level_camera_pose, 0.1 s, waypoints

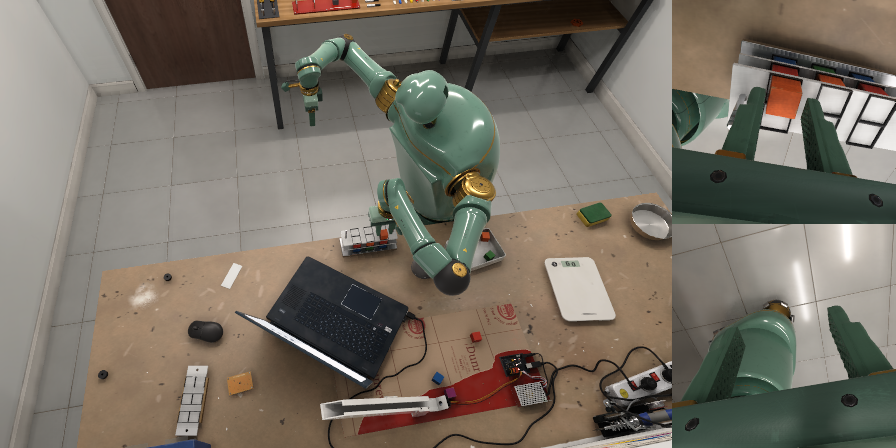R -93 1125 1186, 0 100 0, -16 0 99, 68. L 161 1165 699, 0 100 -1, -99 0 -15, 31. Base. Camera 2036, 0 85 53, 100 0 0
R477781546500600500484500599068 L540791425500600499401500485031 B500500500

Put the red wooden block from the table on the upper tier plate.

L543783407500600499401500484031
